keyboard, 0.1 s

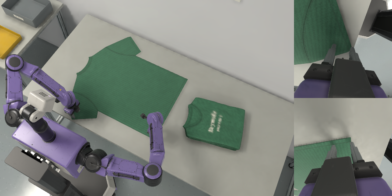R 53 1744 649, 0 100 0, -47 0 -88, 45. L -448 1745 779, 0 100 0, -47 0 -88, 45. Base. Camera 2582, 0 89 45, 100 -1 0

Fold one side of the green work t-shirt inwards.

R> f4 w1 L> f4
